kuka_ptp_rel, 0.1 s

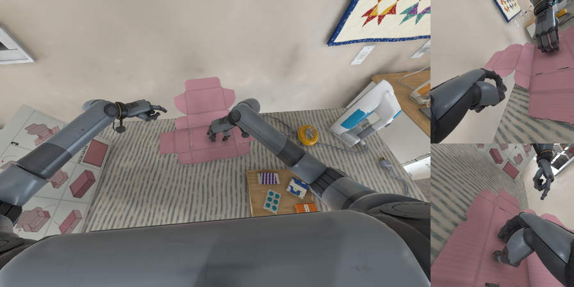R joints 22 28 -36 97 59 -68 -42, 515 -55 924, 2 -1 -100, 17 99 -1, 30, tips 17 23 124, 26 70 124, 6 70 125, -15 70 121. L joints 20 58 -31 98 84 -39 -31, 599 240 993, 17 -18 -97, -65 72 -25, 0, tips 35 -77 94, 30 -110 120, 6 -40 64, -13 -38 59. Torso joints 814. Base. Head -5 59. Camera 112 -5 1553, 51 -4 -86, -8 -100 0

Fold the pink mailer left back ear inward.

R: PTP_REL {A1 -0.04, A2 0.02, A3 -0.01, A4 0.08, A5 -0.04, A6 0.00, A7 0.04}
R: GRIP(29.1)
L: PTP_REL {A1 1.19, A2 -3.26, A3 -0.94, A4 -5.12, A5 1.95, A6 -0.70, A7 -5.56}
